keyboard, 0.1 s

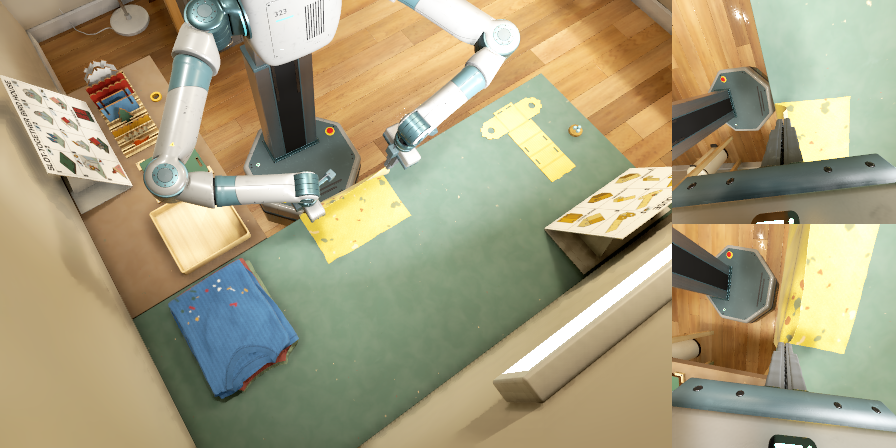R -76 1323 548, -2 99 17, 52 15 -84, 1. L 185 1319 710, -14 98 10, 51 16 -85, 2. Base. Camera 1452, 1 94 35, 100 -1 0

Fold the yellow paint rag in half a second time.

R> d6 f6 s10 i1 x1 L> d6 f6 s10 i1 j1
